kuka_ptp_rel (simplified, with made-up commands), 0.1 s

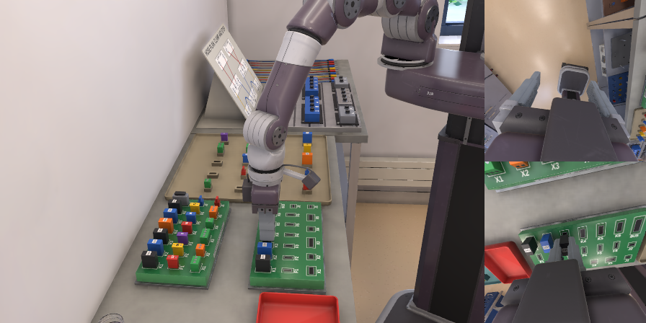R joints 10 63 13 68 0 36 51, 546 -272 66, 0 0 -100, -87 -49 0, 15. L joints 1 44 7 87 0 41 -1, 523 195 193, 0 0 -100, 0 -100 0, 94. Torso joints 830. Base. Camera 1205 176 644, -70 -54 -46, -59 81 -4

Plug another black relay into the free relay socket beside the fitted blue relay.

R: PTP_REL {A1 0.09, A2 0.53, A3 0.00, A4 -0.42, A5 0.00, A6 -0.10, A7 -0.09}
R: GRIP(0.0)
